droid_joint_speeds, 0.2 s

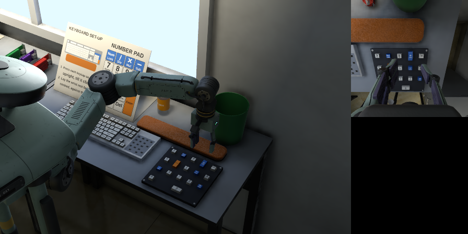R joints -25 99 80 92 -100 -99 -79, 724 -197 918, 0 0 -100, 18 -98 0, 56. Torso joints 618. Base. Camera -333 -977 2169, 57 50 -65, 66 -75 1

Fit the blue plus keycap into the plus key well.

[-0.06, -0.21, 0.19, 0.12, 0.19, 0.19, -0.04, 0.77, -0.002, 0.000, 0.000, 0.00]
